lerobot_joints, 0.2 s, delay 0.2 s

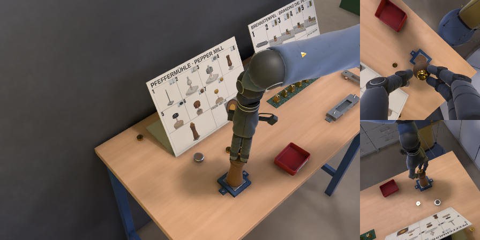R joints 138 40 -122 119 -75 32 36, 644 -222 185, 0 0 -100, -60 80 0, 32, tips 0 -28 176, 15 26 178, -15 26 178. Torso joints 530. Base. Camera 237 337 1034, 53 -43 -73, -63 -77 -1
{"j1.pos": 138.2, "j2.pos": 39.8, "j3.pos": -121.7, "j4.pos": 118.9, "j5.pos": -74.5, "j6.pos": 31.8, "j7.pos": 36.2, "grip.pos": 21, "thumb_x.pos": 0.0, "thumb_y.pos": -27.8, "thumb_z.pos": 176.2, "index_x.pos": 15.2, "index_y.pos": 26.4, "index_z.pos": 177.9, "middle_x.pos": -15.2, "middle_y.pos": 26.3, "middle_z.pos": 177.5, "t1.pos": 530.2, "forward.pos": 0.0, "left.pos": 0.0, "turn_left.pos": 0.0}

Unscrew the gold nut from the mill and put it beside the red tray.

{"j1.pos": 136.7, "j2.pos": 40.6, "j3.pos": -119.4, "j4.pos": 119.0, "j5.pos": -76.4, "j6.pos": 31.3, "j7.pos": 81.2, "grip.pos": 21, "thumb_x.pos": 0.0, "thumb_y.pos": -28.0, "thumb_z.pos": 176.1, "index_x.pos": 15.2, "index_y.pos": 26.5, "index_z.pos": 177.9, "middle_x.pos": -15.2, "middle_y.pos": 26.2, "middle_z.pos": 177.6, "t1.pos": 530.7, "forward.pos": 0.1, "left.pos": 0.0, "turn_left.pos": 0.0}
